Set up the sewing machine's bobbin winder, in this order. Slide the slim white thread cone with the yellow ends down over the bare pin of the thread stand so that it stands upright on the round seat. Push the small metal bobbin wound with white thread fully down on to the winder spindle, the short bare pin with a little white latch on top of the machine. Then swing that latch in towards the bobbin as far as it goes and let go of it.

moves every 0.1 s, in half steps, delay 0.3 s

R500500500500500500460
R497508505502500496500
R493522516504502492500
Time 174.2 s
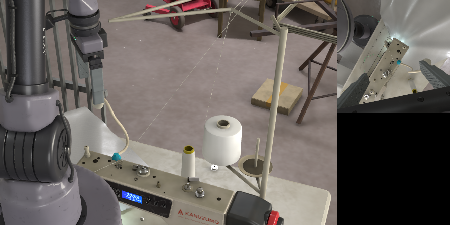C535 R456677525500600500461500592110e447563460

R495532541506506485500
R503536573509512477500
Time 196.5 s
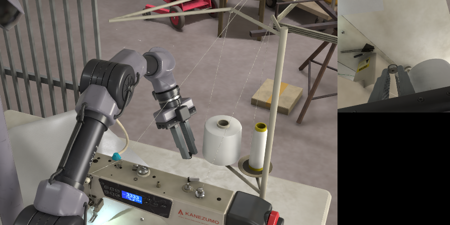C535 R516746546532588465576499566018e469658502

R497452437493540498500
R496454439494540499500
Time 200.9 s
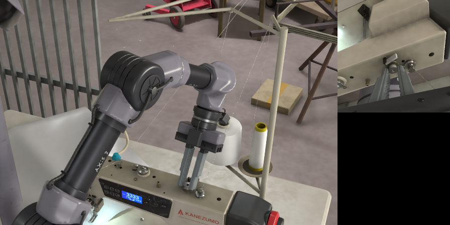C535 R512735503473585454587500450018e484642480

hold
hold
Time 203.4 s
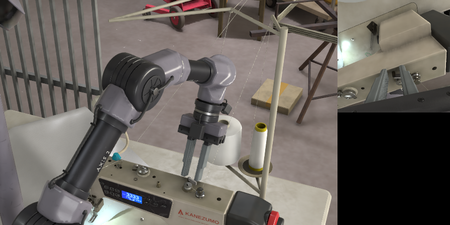C535 R515736513478589461587500450025e484645482

R501492502498500501534
R504480507
R506458510495502504500
R506440510491500505500
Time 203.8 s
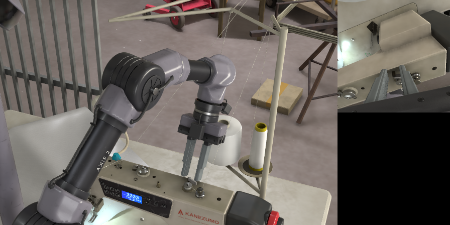C535 R515736513478589461587500450026e484644482

R504438505490500506500
R498446501490500506500
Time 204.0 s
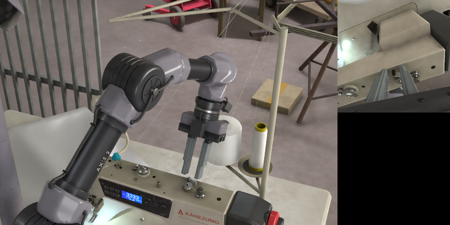C535 R515734514477589461587500450025e484645482

R499464498491500505500
R499482498493500504500
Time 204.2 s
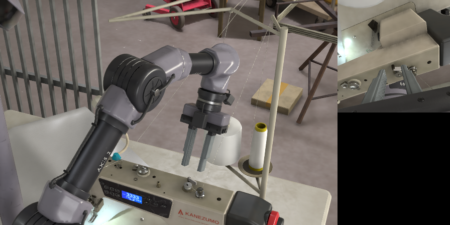C535 R516727515476588458587500450044e485646483

R499492498
R500498500
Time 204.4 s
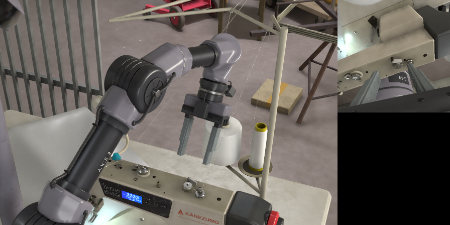C535 R516721515474586456587500450060e485647484

hold
hold
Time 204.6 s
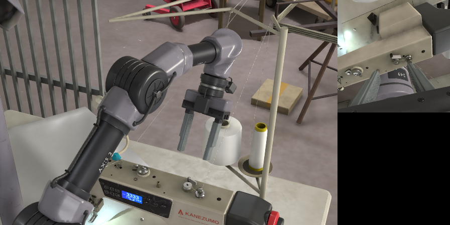C535 R516719515473585454587500450060e486648485

hold
hold
